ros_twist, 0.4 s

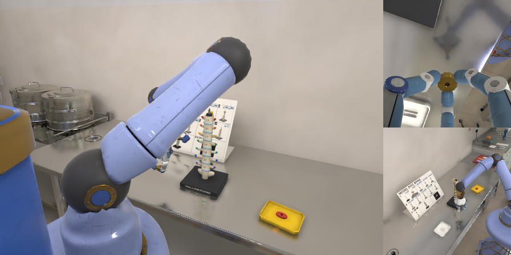R 453 -19 96, 0 0 -100, -87 50 0, 23, tips 0 -19 146, 17 10 146, -17 10 146. Base. Camera -270 -190 525, 93 8 -35, 10 -99 4

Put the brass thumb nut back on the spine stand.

twist: {linear: {x: 0.005, y: -0.012, z: 0.165}, angular: {x: 0.00, y: 0.00, z: 0.00}}
gripper: {position: 0.007}
thumb: {thumb_x: 0.000, thumb_y: 0.009, thumb_z: -0.006}
index: {index_x: -0.012, index_y: -0.006, index_z: -0.010}
middle: {middle_x: 0.014, middle_y: -0.008, middle_z: -0.009}
cmd_vel: {linear: {x: 0.000, y: 0.000}, angular: {z: 0.000}}
